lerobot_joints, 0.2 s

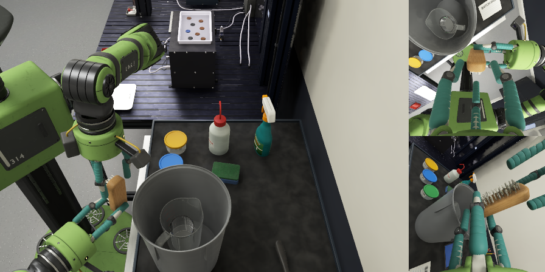R joints 94 40 -93 93 -6 47 5, 468 46 346, -18 98 -12, -4 11 99, 39. L joints 131 20 -94 73 126 -103 -81, 459 58 430, 5 -11 -99, 65 -75 11, 57. Torso joints 730. Camera 867 -84 1000, -47 47 -75, 71 71 0
{"right_j1.pos": 93.8, "right_j2.pos": 39.5, "right_j3.pos": -92.5, "right_j4.pos": 93.1, "right_j5.pos": -6.2, "right_j6.pos": 47.4, "right_j7.pos": 4.7, "right_grip.pos": 39, "left_j1.pos": 130.9, "left_j2.pos": 19.8, "left_j3.pos": -94.3, "left_j4.pos": 73.2, "left_j5.pos": 126.2, "left_j6.pos": -102.9, "left_j7.pos": -80.8, "left_grip.pos": 56, "t1.pos": 729.8}

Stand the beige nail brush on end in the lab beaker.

{"right_j1.pos": 93.9, "right_j2.pos": 39.6, "right_j3.pos": -92.5, "right_j4.pos": 93.2, "right_j5.pos": -6.2, "right_j6.pos": 47.4, "right_j7.pos": 4.7, "right_grip.pos": 0, "left_j1.pos": 130.8, "left_j2.pos": 19.8, "left_j3.pos": -94.3, "left_j4.pos": 73.1, "left_j5.pos": 126.1, "left_j6.pos": -102.9, "left_j7.pos": -81.0, "left_grip.pos": 23, "t1.pos": 729.8}
